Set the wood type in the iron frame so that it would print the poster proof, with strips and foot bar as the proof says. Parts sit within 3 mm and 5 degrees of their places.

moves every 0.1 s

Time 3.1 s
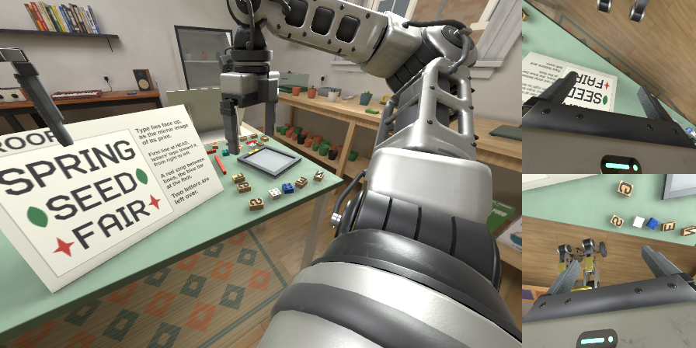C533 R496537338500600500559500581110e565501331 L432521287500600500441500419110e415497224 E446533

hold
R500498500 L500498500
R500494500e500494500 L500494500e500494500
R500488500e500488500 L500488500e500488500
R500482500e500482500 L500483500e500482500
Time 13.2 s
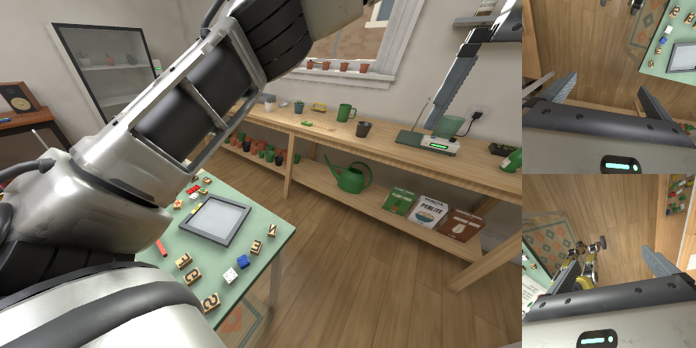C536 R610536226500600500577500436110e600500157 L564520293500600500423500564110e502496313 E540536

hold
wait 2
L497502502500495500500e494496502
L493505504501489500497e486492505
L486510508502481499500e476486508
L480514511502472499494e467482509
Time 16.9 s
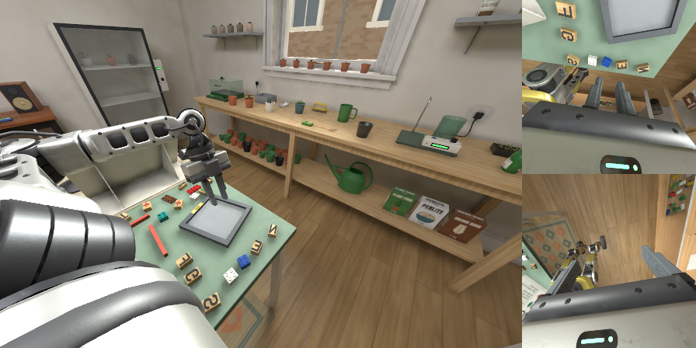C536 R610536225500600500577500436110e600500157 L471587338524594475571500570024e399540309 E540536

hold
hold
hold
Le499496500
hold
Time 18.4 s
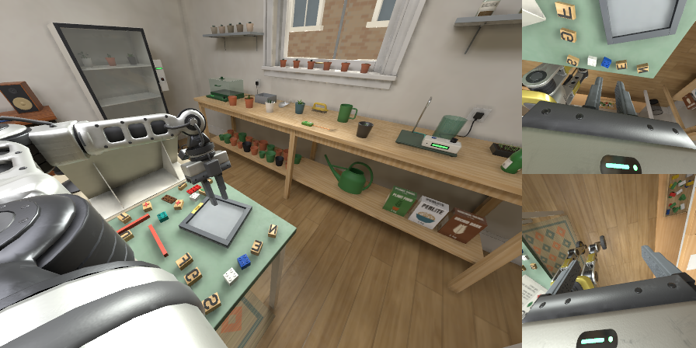C536 R610536225500600500577500436110e600500157 L471587338524594476572500570024e399534310 E540536

hold
L495503501
L488506502
L478510503
L468515503e488496482
L459519504
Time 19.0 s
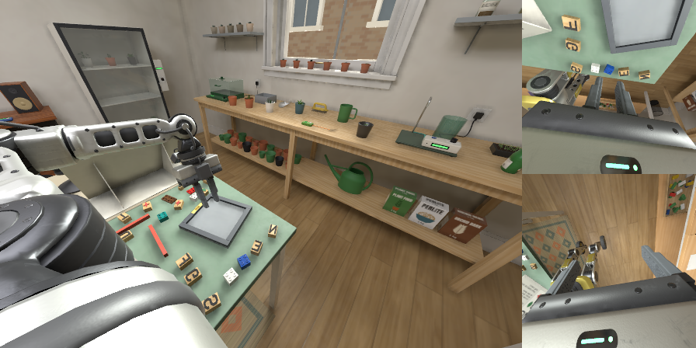C536 R610536225500600500577500436110e600500157 L462592339524594476572500570024e396534304 E540536

L454521506
L452523506
L452523506
L451523507
L451523507500500500500
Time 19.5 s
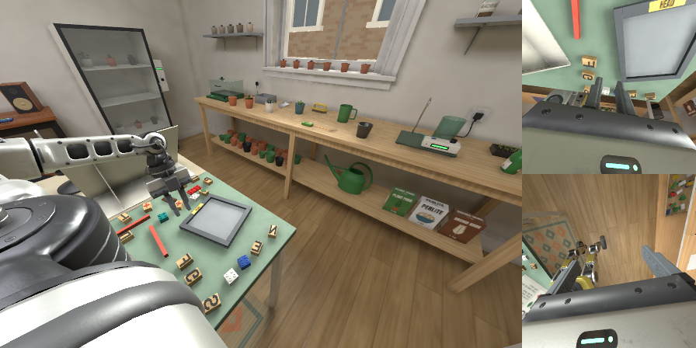C536 R610537225500600500577500436110e600501157 L437604342524594476572500570024e391532295 E540536

L451523506
L451523506e498503495
L452523506e500505501
L455523506e501505504
L462523506
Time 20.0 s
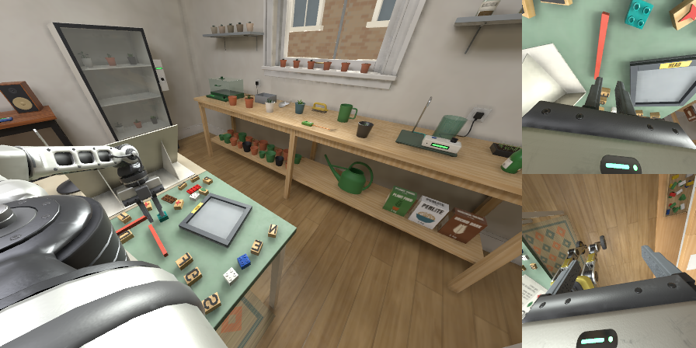C536 R610535225500600500577500436110e600500157 L412616345524594475572500570024e390533294 E540536

L470523504
L481521502
L489517501
L496512501
L499508501
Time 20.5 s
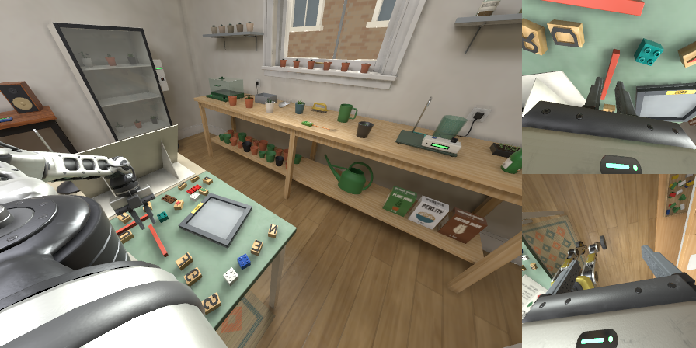C536 R610536225500600500577500436110e600500157 L402625346524594475572500570024e393534299 E540536

hold
hold
hold
hold
hold
L502507498500500500497
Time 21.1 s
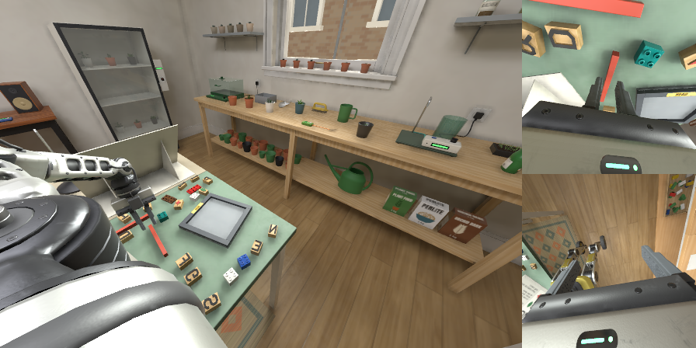C536 R610536225500600500577500436110e600500157 L402627346524594476572500570023e393535300 E540536

L504513497
L504513498
L501509500
L500508500
L500509500
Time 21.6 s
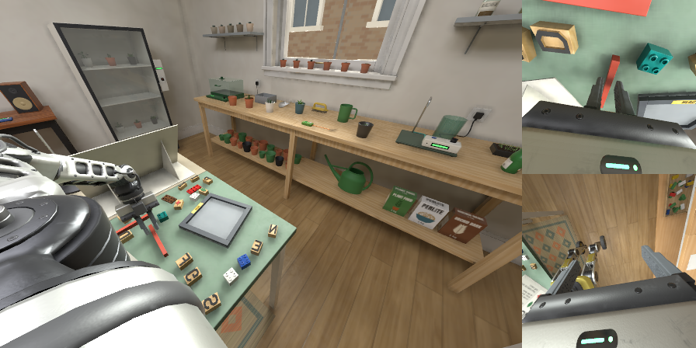C536 R610536225500600500577500436110e600500157 L403633345524594475572500570021e395535303 E540536

L500508500
L500506501
L500503501
L500501500
hold
L500500500500500500479
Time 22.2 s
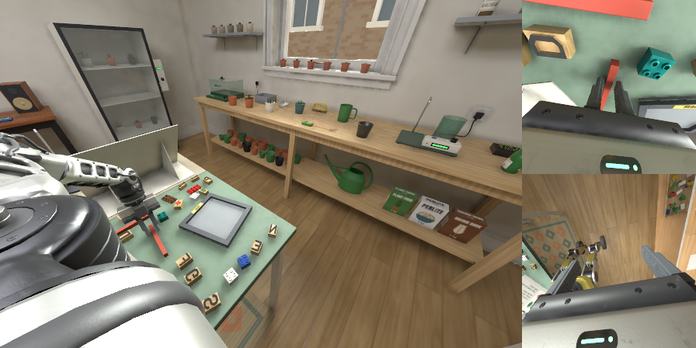C536 R610536225500600500577500436110e600500157 L403635346524594475572500570021e396536305 E540536

hold
hold
hold
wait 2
L500496500
L500490500
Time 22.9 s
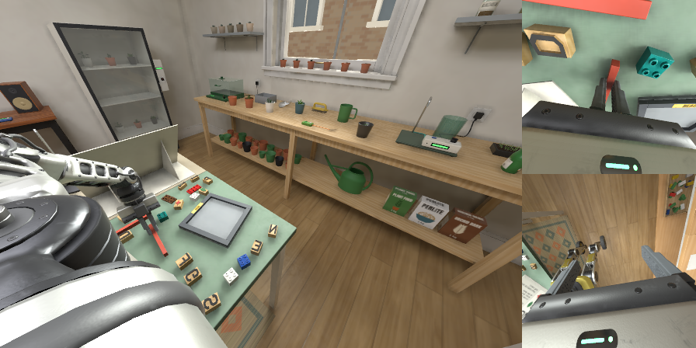C536 R610536225500600500577500436110e600500157 L403634346524594475572500570011e396536305 E540536

L501482499
L503476501500501500500
L509474503500505500500
L517475506499510500500
L528482511499515499500
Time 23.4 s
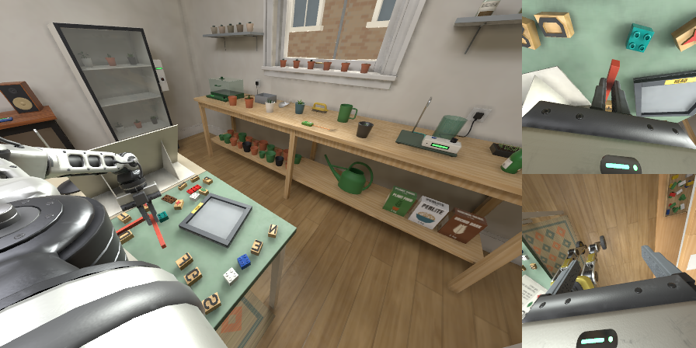C536 R610536225500600500577500436110e600500157 L408621348521594473578500562011e393533300 E540536

L538490515498520499500
L544495517498524499500
L547498518499526499500
L547500519499527499500
L548500520499527500500
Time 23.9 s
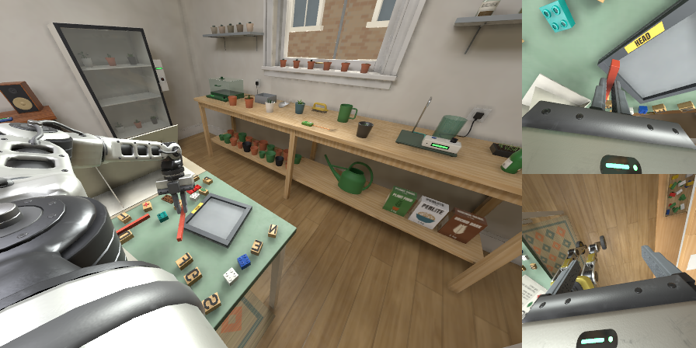C536 R610536225500600500577500436110e600500157 L432620357508593464598500521011e404535315 E540536

L548500521499527500500
L548500521499527500500
L546501520499526500500e545506532
L544503520499524500500e547504527
L536506517499520500500
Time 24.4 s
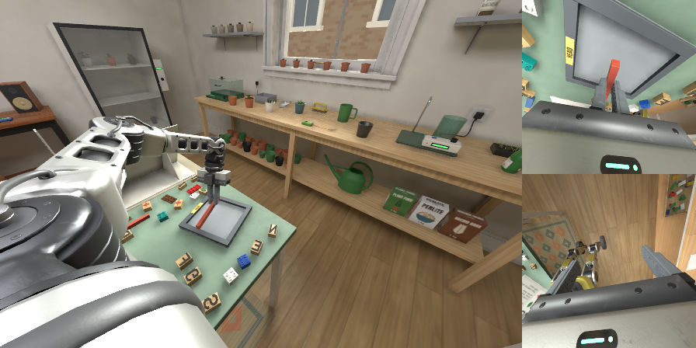C536 R610536225500600500577500436110e600500157 L456620368490592462596500474011e426539332 E540536

L526511511500515500500
L515513507500509500500
L507513504500505500500
L503511502
L501507500
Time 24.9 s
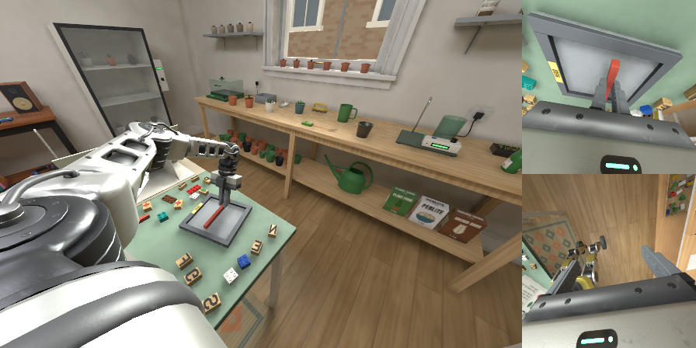C536 R610536225500600500577500436110e600500157 L462626371485592463592500462011e437543336 E540536

L500503500
hold
hold
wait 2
L499505500
L499509500
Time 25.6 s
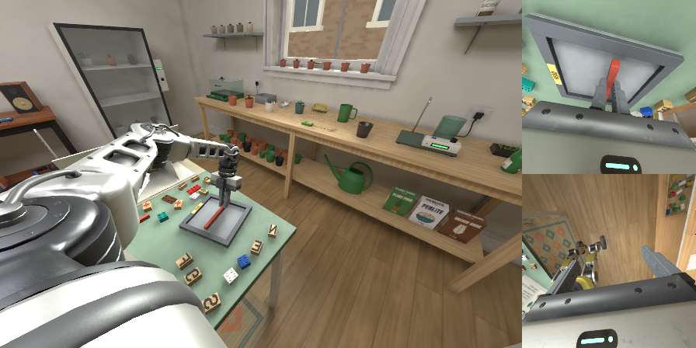C536 R610536225500600500577500436110e600500157 L462629371485592463592500462011e438544336 E540536

L500509501
L501505502
L501502503
L502501504
L501501503501500500500
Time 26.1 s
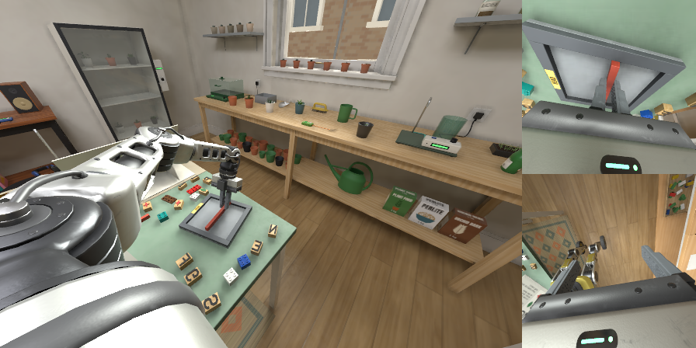C536 R610536225500600500577500436110e600500157 L462631372485592463592500462011e440546337 E540536

L501502502503500499500
L501503501504500498500
L501504501504500498500
L500504501503500499500
L500504501502500499500
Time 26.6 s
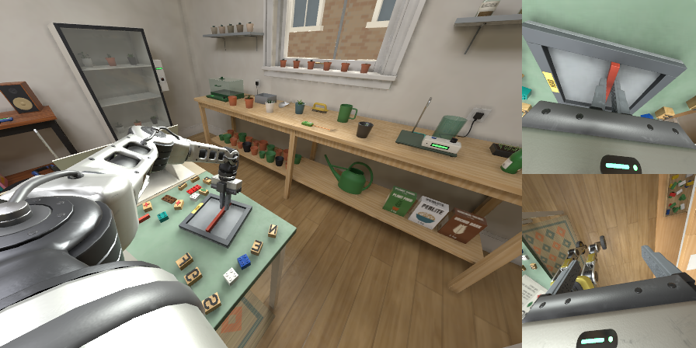C536 R610536225500600500577500436110e600500157 L462632372487594468592500462011e438545336 E540536

L500503501
hold
hold
L500501501500500500514
L500501501500500500506
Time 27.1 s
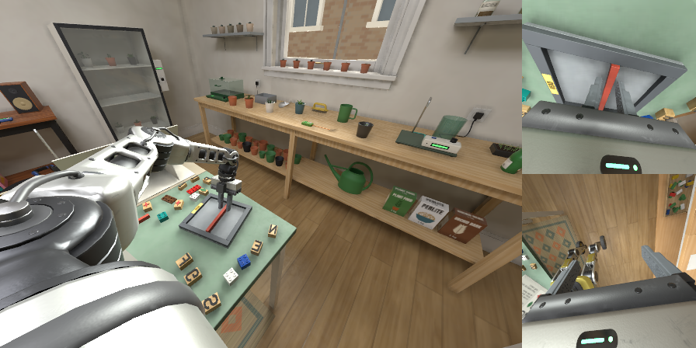C536 R610536225500600500577500436110e600500157 L462633372487594468592500462025e437545336 E540536

L500500500
hold
L500497500
L500492500
L498485500501500500500
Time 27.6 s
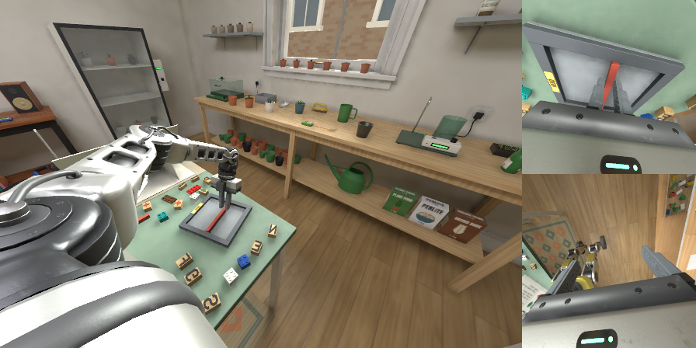C536 R610536225500600500577500436110e600500157 L462631372487594468592500462017e437545336 E540536

L495479500502501499500
L487477502504503498500
L476479503506506497500
L463485504509509495503
L453493506512512493500
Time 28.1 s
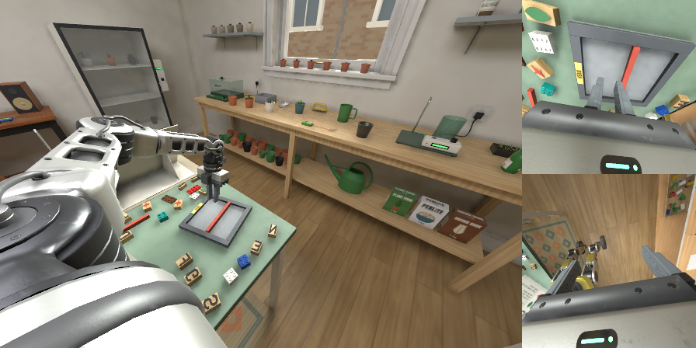C536 R610536225500600500577500436110e600500157 L450621373490598481588499452020e422538330 E540536

L450498506513513492503
L453500505512512493500
L463501504510509494500
L476500503507506495500
L487500501503503497500
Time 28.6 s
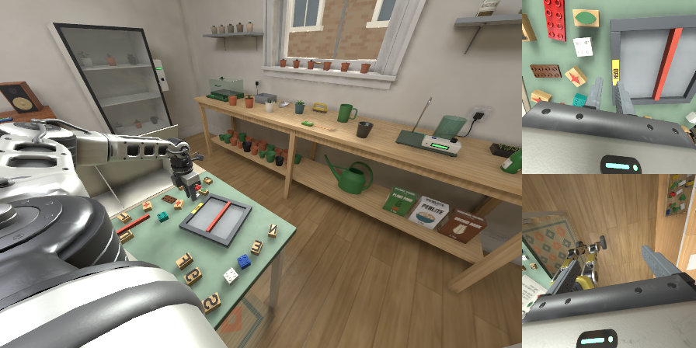C536 R610536225500600500577500436110e600500157 L431621375500600500578500438023e405535316 E540536

L495500500501501499500
L498500500500500500504
hold
hold
L501500500500500500497
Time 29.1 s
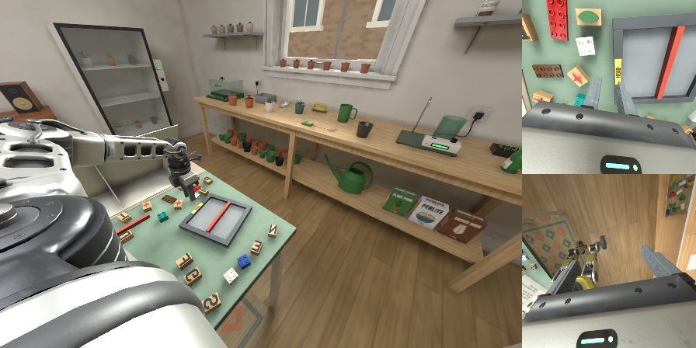C536 R610536225500600500577500436110e600500157 L430621375500600500578500437027e404535315 E540536

hold
hold
hold
B496500500
B484500500
B468500500
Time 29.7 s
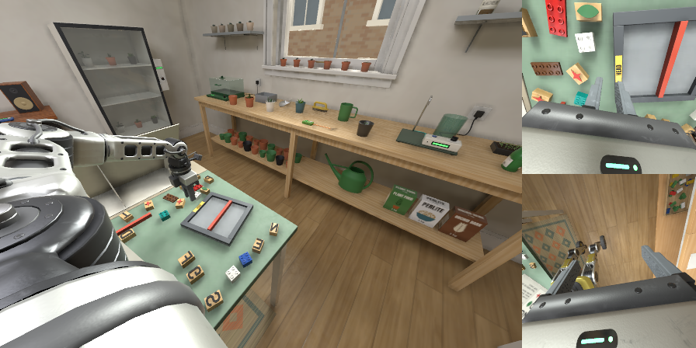C537 R610536225500600500577500436110e600500157 L430621375500600500578500437024e404535316 E540536

B455500500
B450500500
L499500500 B453500500
B465500500
B482500500
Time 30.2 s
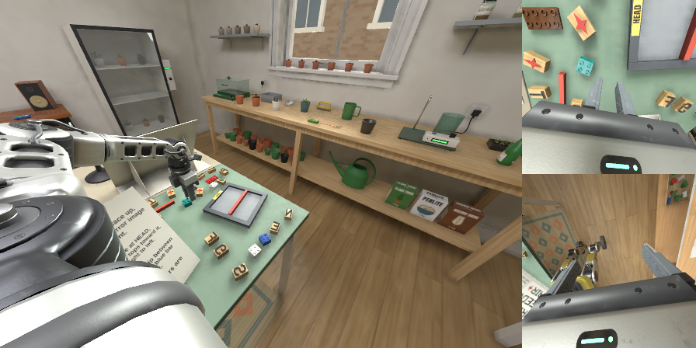C536 R610536225500600500577500436110e601500158 L430620376500600500578500437024e405535317 E540536

hold
hold
hold
hold
hold
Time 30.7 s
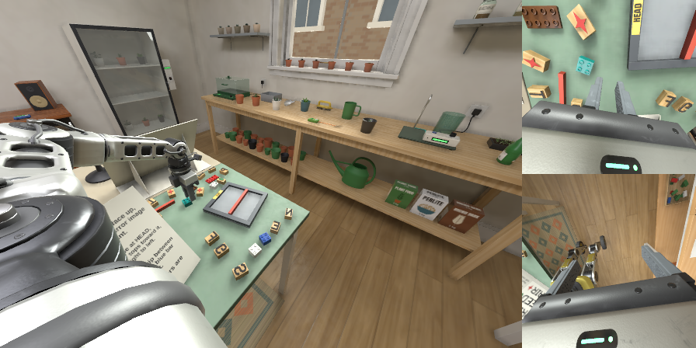C536 R610536225500600500577500436110e600500157 L430621376500600500578500437024e404535316 E540536

hold
L495500501
L488500500
L478500500
L469500501
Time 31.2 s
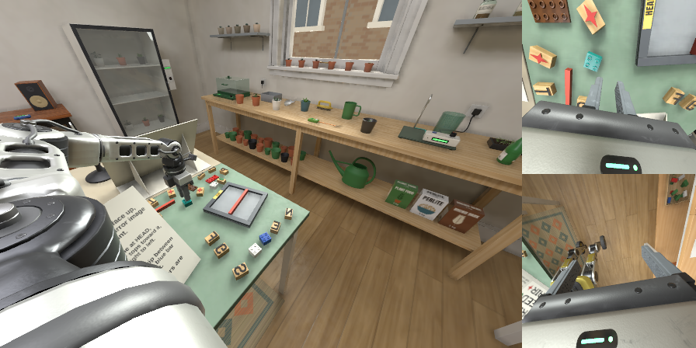C536 R610536225500600500577500436110e600500157 L423621376500600500578500437024e403535314 E540536

L458500503
L452500503
L454502502
L459505502
L469510502
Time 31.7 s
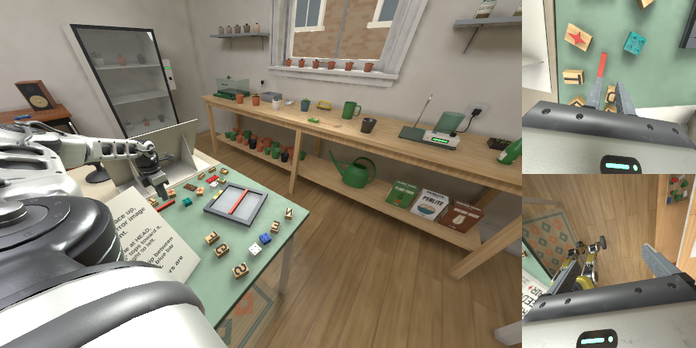C536 R610536225500600500577500436110e600500157 L400622377500600500578500438024e401535312 E540536

L479514501
L489515500
L495514500
L499511500
L500507500
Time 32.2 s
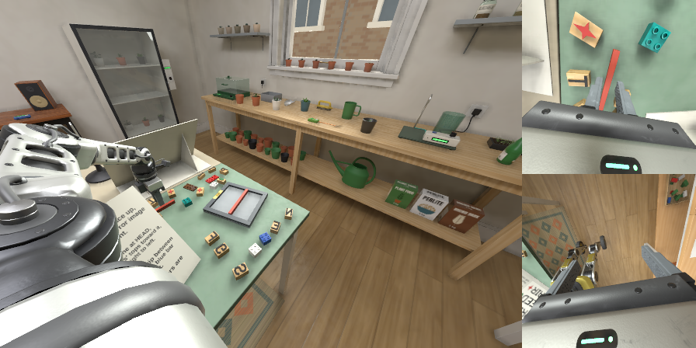C536 R610536225500600500577500436110e600500157 L396629377500600500578500437024e404537316 E540536

L500503500
hold
hold
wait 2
L501506501500501500497
L502511501
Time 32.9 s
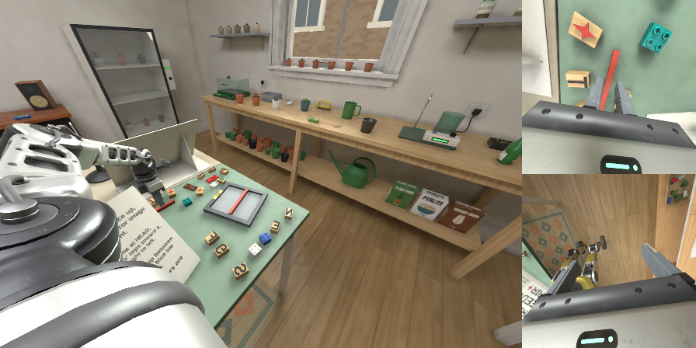C536 R610536225500600500577500436110e600500157 L396630377500600500578500437021e405537317 E540536

L501513501500501500500
L500511501
L500508500
L500506500
hold
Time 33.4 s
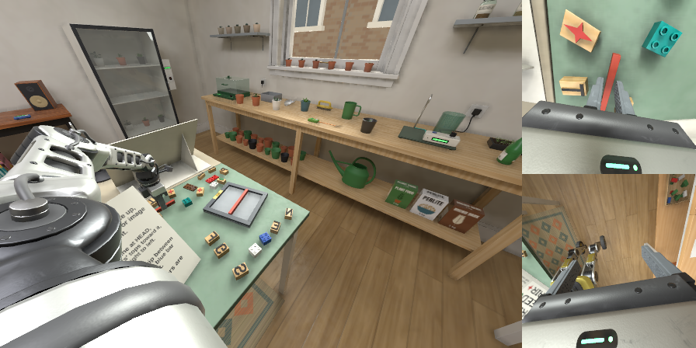C536 R610536225500600500577500436110e600500157 L396636377500600500577500436021e408539319 E540536

hold
hold
L500500500500500500479
hold
hold
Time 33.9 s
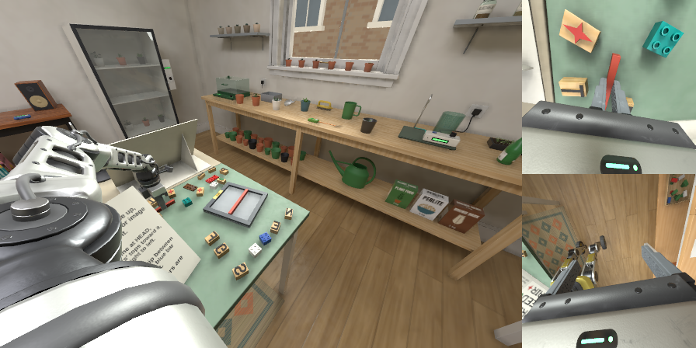C536 R610536225500600500577500436110e600500157 L396636377500600500577500436011e408539319 E540536

hold
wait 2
L500495500
L500489500
L501481500
L503475500
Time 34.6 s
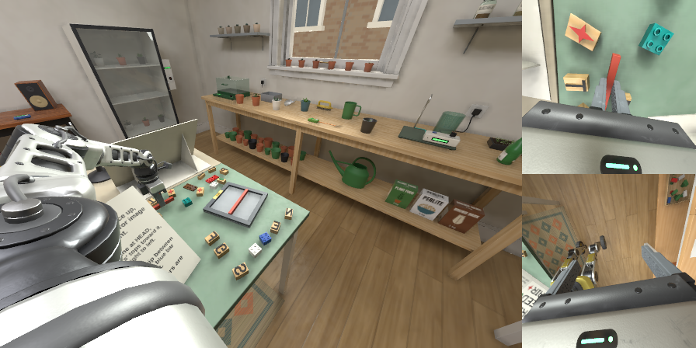C536 R610536225500600500577500436110e600500157 L397630377500600500577500436011e406538317 E540536

L510473502500499500500
L519475505499497500500
L532483509499496501500
L543491512499495501500
L551497513499494501500
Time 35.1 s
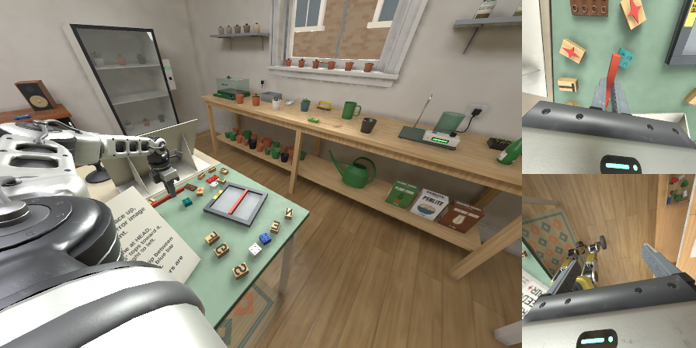C536 R610536225500600500577500436110e600500157 L412621382499600499581500442011e404536316 E540536

L553499513498493501500
L554500514499493500500
L554500514499493500500e527502524
L554500514499494500500
L554499515499494501500
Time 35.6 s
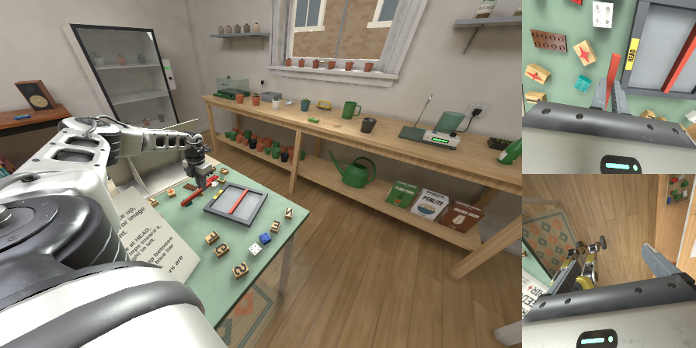C536 R610536225500600500577500436110e600500157 L441620389498600497588500452011e417537327 E540536

L552501513499493501500
L550502513499493501500
L542506511499495500500
L533509508499496500500
L520512506
